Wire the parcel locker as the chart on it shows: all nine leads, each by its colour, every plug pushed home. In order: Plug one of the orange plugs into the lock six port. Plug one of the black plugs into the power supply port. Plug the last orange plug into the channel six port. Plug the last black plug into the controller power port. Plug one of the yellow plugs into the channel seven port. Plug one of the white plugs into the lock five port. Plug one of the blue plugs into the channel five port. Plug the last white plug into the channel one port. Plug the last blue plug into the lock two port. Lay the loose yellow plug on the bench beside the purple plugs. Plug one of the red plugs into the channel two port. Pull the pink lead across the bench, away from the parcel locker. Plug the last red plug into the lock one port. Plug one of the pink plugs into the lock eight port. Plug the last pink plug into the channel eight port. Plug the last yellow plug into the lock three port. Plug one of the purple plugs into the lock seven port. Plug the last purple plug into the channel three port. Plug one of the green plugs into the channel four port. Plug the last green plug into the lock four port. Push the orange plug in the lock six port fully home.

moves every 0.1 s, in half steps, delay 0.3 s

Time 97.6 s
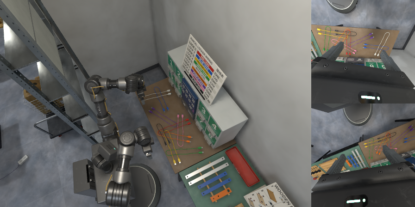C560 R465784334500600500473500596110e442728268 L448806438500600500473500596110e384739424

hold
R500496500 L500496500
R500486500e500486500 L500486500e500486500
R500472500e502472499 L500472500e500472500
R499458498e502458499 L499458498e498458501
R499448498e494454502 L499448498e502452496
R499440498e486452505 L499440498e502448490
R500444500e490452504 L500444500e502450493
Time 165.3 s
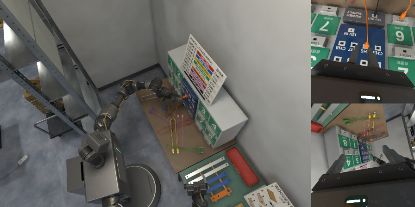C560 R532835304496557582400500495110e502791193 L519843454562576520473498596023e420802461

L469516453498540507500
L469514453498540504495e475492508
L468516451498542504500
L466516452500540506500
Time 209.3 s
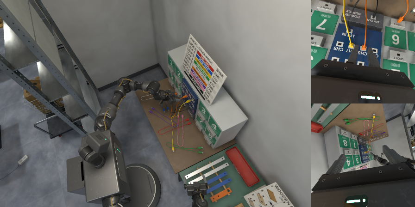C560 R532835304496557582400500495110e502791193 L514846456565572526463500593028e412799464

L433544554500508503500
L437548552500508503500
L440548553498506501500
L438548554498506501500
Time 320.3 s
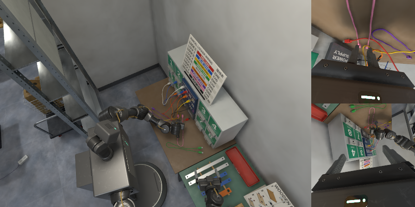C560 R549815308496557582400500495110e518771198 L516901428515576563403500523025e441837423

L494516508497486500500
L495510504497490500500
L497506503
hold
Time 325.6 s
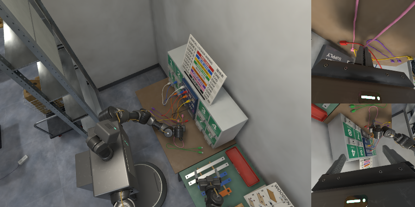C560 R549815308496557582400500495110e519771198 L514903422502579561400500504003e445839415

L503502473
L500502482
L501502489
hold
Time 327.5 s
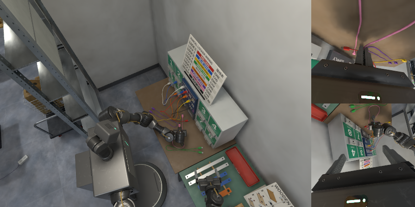C560 R549815308496557582400500495110e518771198 L516904412502579561400500504003e449840409

L485500492500520500500
L479502489500526500500
L477506486500528500500
L476508484500532500500
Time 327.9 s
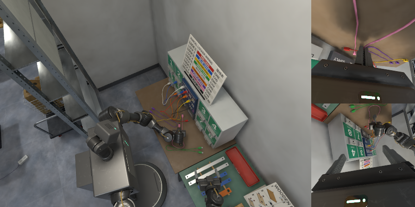C560 R549815308496557582400500495110e518771198 L515904411505579561400500508003e448840411

L477506483500532500500
L474506483500532500500
L477508483500530500500
L480512486500524500500
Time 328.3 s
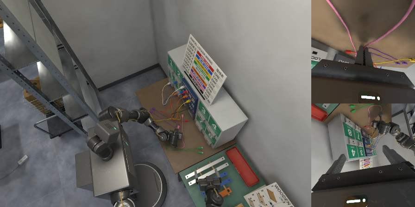C560 R549815308496557582400500495110e518771198 L511905408516579559404500527003e443840417

L485514489498516501500
L489516491
L493518492
L495516494
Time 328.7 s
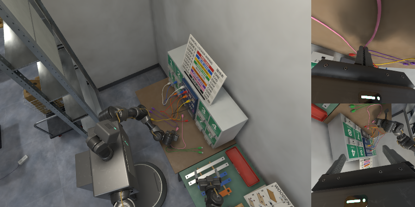C560 R549815308496557582400500495110e518771198 L507907405528579555411500545003e439838423

L497510497
L499504498
hold
hold
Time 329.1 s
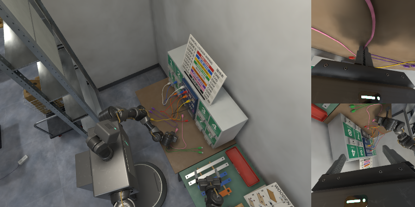C560 R549815308496557582400500495110e518771198 L505910404529579554412500548003e437839422

hold
L500500500502500499517
hold
hold
hold
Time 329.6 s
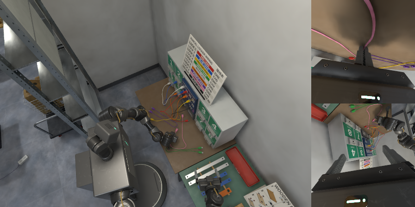C560 R549815308496557582400500495110e518771198 L505911403529579554412500548003e437839422

hold
hold
hold
hold
hold
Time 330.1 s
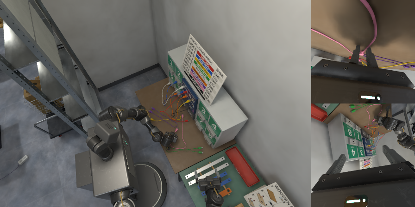C560 R549815308496557582400500495110e518771198 L505911403529579554412500548020e438839422

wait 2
L500492500
L501482502
L504468502
L507462505500502500504
L516462510500508500500
L526470517502518499500
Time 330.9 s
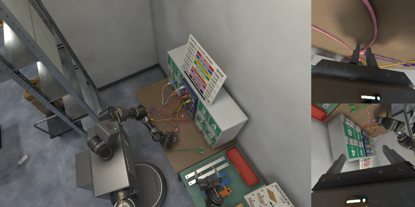C560 R549815308496557582400500495110e518771198 L505909403529579554412500548020e438839423

L535482525502526499500
L542492533503534497500e476492527
L546498534503538497500
L550500536503538497500
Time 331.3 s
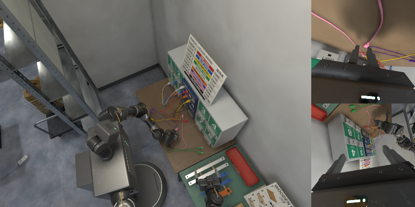C560 R549815308496557582400500495110e518771198 L509902406534578552416500555024e439836427

L547500533500538497500e476492521
L547498533502538496505
L547496533502540496500
L546498534503540497503
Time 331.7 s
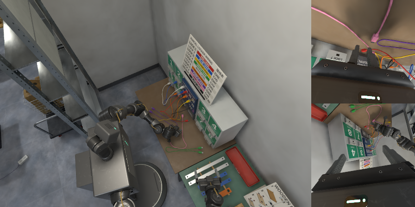C560 R549815308496557582400500495110e518771198 L517901411545577545429500571024e434835431

L546498534500538497500
L542498535500534497500
L529502539500528497500
L513510542502524499500
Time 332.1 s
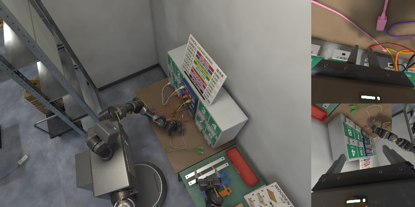C560 R549815308496557582400500495110e518771198 L526901418557576533450500587029e432832436

L503516546500518500500
L499516544500514500500
L496514538500510500500
L497512530500508500500
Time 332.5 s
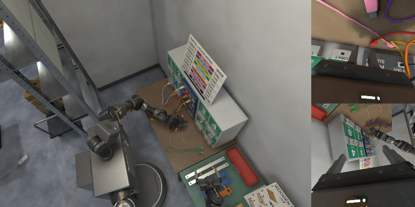C560 R549815308496557582400500495110e518771198 L532902426564574521470499595027e432828440

L499508520
L499504514500502500500
hold
hold
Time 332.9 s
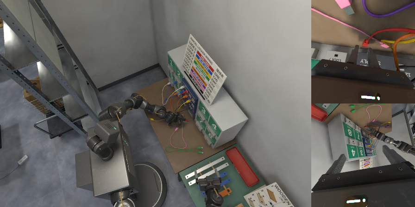C560 R549815308496557582400500495110e518771198 L532905433565575516476499597027e431826443

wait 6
L500504500
L503508500500502500500
L506514500
L508518501499502498500
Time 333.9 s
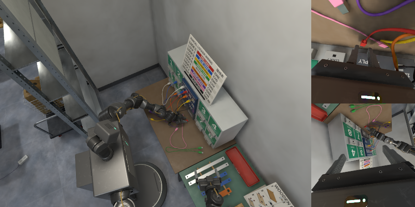C560 R549815308496557582400500495110e518771198 L531905434565575516477499597027e431826443

L508518501499502498500
L506516500
L504512502500502500500
L502508499
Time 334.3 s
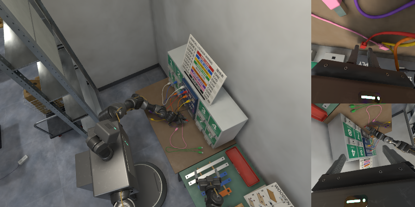C560 R549815308496557582400500495110e518771198 L533908434565574515478500598027e432827442

L502504499
hold
hold
hold
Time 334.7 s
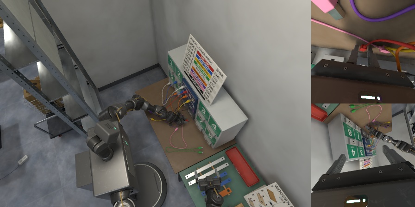C560 R549815308496557582400500495110e518771198 L533910435565574514479500598027e433828440

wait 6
L500500500500500500473
hold
hold
hold
hold
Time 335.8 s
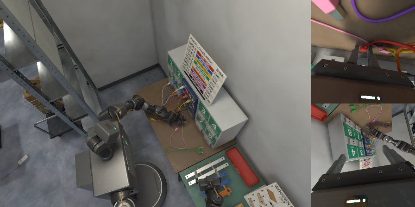C560 R549815308496557582400500495110e518771198 L534911434565574514479500598019e433828440

hold
hold
hold
hold
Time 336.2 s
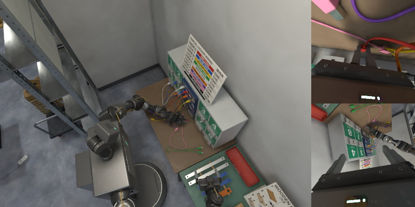C560 R549815308496557582400500495110e518771198 L534911434565574514479500598015e433828440

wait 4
L496496495
L491492489
L483484478
L477478467500502500500e480494517
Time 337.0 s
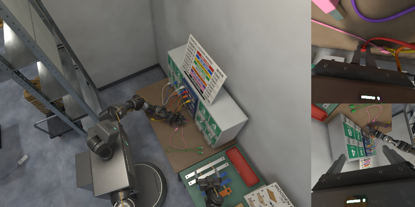C560 R549815308496557582400500495110e518771198 L534911434565574514479500598015e433828440

L469466461500504497500
L459458459500508497500
L448448455500514494500
L439442452500518494500
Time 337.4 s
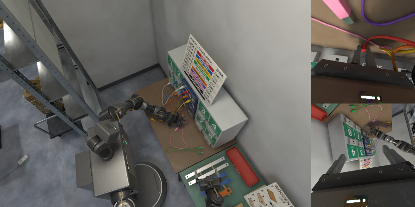C560 R549815308496557582400500495110e519771198 L531909431565574514479500598015e431827442

L434436452502522493500
L432436453502522493500
L431436470499522493500e445452543
L434436491499520493500
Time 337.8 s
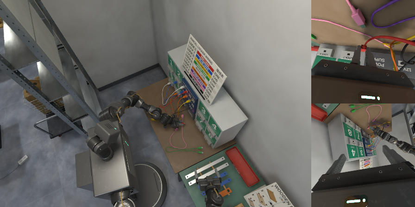C560 R549815308496557582400500495110e519771198 L523900423568573510485500599015e422824448

L434436515500520494500
L431436531499518496500
L434434540499518496500
L434430540499518496500
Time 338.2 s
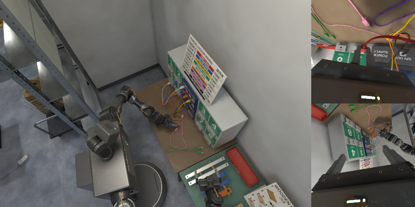C560 R549815308496557582400500495110e518771198 L510888416572570501499500600015e411815456

L435430538499518496500
L432432541499518496500
L432434544499518496500
L433438545499516496500
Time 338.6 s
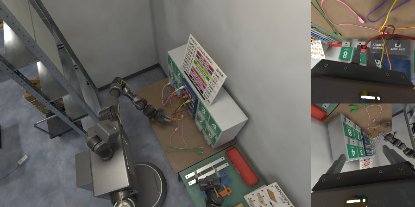C560 R549815308496557582400500495110e518771198 L497875422573568492511500599015e399798465

L442448556
L454460566500500500500
L467474584501490502500
L478484594500484503500
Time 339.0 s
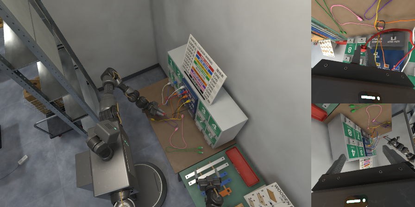C560 R549815308496557582400500495110e518771198 L482860431573565482524500597015e389776470

L482490601500480503500
L480492602501478504500
L479492606501478504500
L480490605501478504500
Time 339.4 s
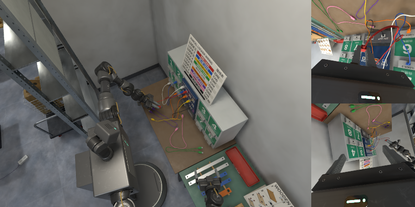C560 R549815308496557582400500495110e518771198 L475855443574566484522500598015e385761470

L479490606501478504500
L479492603501478504500
L480492605501478504500
L485492604501478504500
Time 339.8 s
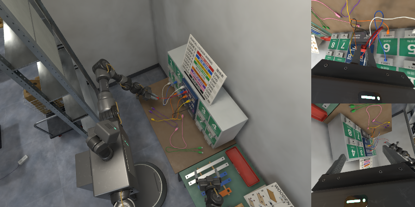C560 R549815308496557582400500495110e518771198 L471853466573568495506500600015e383754470

L490490604501478504500
L496492602500478503500
L516496597500476503500
L537500590500478506500
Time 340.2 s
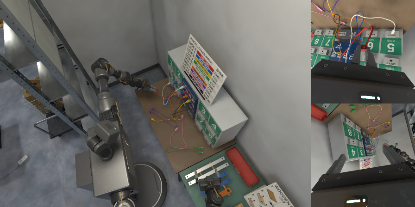C560 R549815308496557582400500495110e518771198 L468851483572570505493500600015e383751469

L551504580500478506500
L555504574498480504500
L551506567498482504500
L544502560500484503500
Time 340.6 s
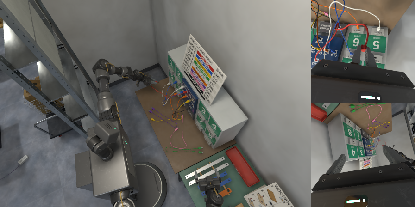C560 R549815308496557582400500495110e518771198 L470850505568572516477500597015e384756470

L538502552500486503500
L534502545500486503500
L526502536500490503500
L521502527500492503500
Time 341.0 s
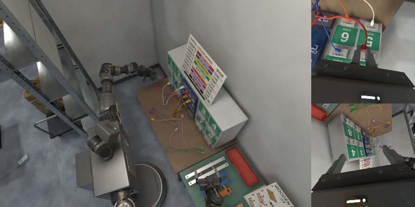C560 R549815308496557582400500495110e518771198 L479851517564573522467501594015e390769471

L514500519
L509500511501496502500
hold
L501500502
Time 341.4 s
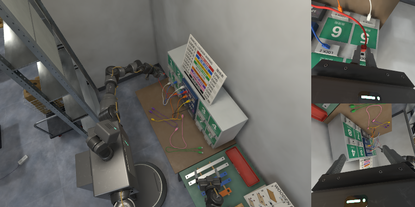C560 R549815308496557582400500495110e518771198 L485852526561575527459500591015e396777471

hold
hold
hold
hold
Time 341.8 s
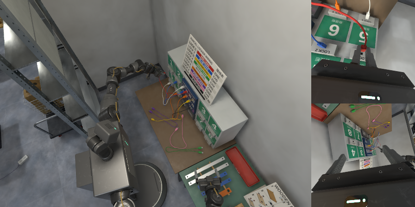C560 R549815308496557582400500495110e518771198 L486852527560575529457500590015e398778471

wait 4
L503500500
L505498503499500498500
L512498508
L518496511499502498500
L522496513
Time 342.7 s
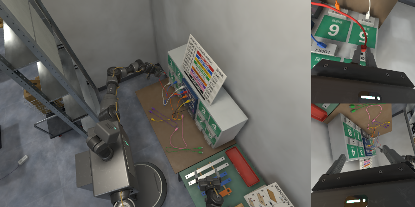C560 R549815308496557582400500495110e518771198 L487852527560575529457500590015e399778471

L521498511
L518500508
L514500507
L508500506
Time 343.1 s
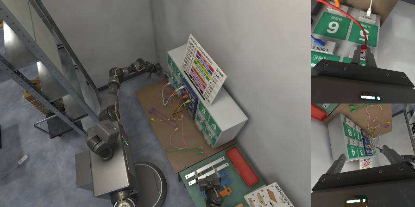C560 R549815308496557582400500495110e518771198 L490851530561575527458501591015e402781471

L504498505
L503500500
hold
hold
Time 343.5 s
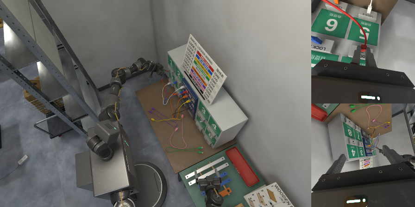C560 R549815308496557582400500495110e518771198 L492851531561575527458501591015e406782471

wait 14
L500500500
L501500502500498500500
L504500505
L507500505
L507500505
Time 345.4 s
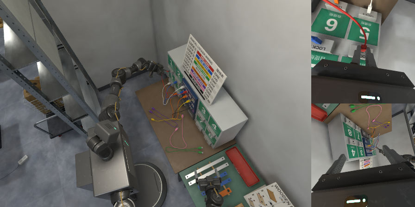C560 R549815308496557582400500495110e518771198 L493851531561575527458501591015e407783471

L507500502
L508500503
L508500503
L510500505500500500500
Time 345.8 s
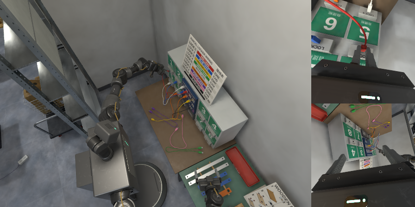C560 R549815308496557582400500495110e518771198 L494852532560575528458501591015e408783470

L510500505
L511500506
L510500505
L511500506
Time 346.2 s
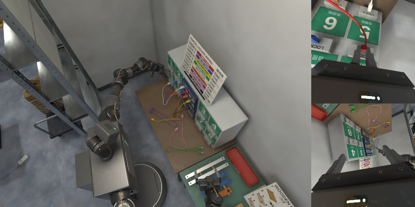C560 R549815308496557582400500495110e519771198 L495851532560575527458501591015e410784470

L512500508
L515500508
L516500510
L519500510
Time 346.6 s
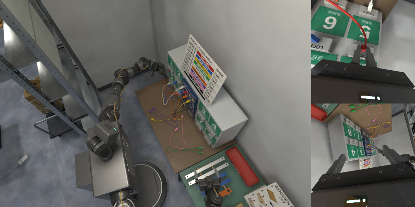C560 R549815308496557582400500495110e519771198 L495851532560576527458501591015e412784470

L518500511
hold
hold
hold
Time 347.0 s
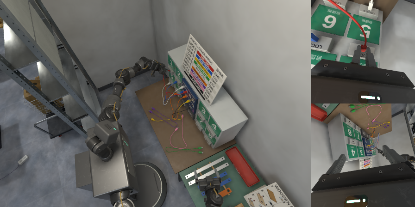C560 R549815308496557582400500495110e519771198 L497851533560576527458501591015e415784470

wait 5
L511500506
L508500503
L505500503
L501500502
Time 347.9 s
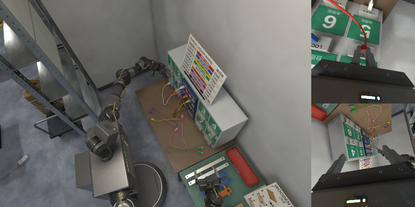C560 R549814308496557582400500495110e519771198 L497851533559576527458501591015e415784470

L500500500
L499498498
L499498498e491492502
hold
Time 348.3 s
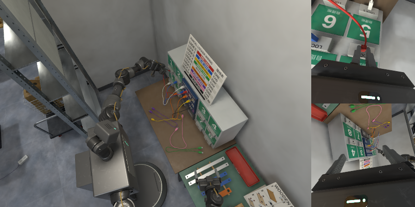C560 R549815308496557582400500495110e518771198 L497851533560575527458501591015e414784470

hold
L496498498
L499498498
hold
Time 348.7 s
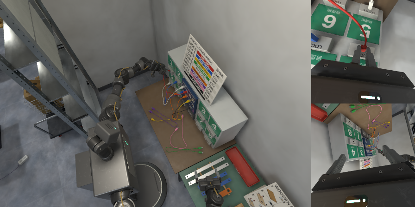C560 R549815308496557582400500495110e518772198 L497851533560575528457501590015e412783470

hold
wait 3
L495498497
L492498497
hold
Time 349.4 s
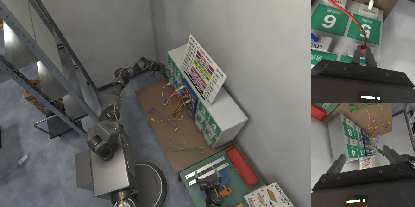C560 R549815308496557582400500495110e518772198 L497851533560575527458501591015e412783470

hold
hold
hold
hold
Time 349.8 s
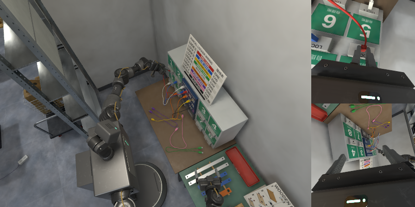C560 R550815308496557582400500495110e518772198 L497852533561574528458501591015e411783470

hold
hold
hold
L492498497498500501515
L492498497498500501513
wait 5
